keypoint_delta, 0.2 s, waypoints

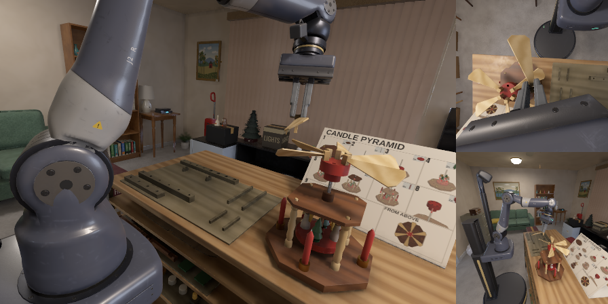R 158 55 503, -9 95 -30, -95 0 30, 11. Base. Camera 1287, 2 30 95, 100 -7 0

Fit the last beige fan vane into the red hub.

R538497484485499501497499506 B500500500
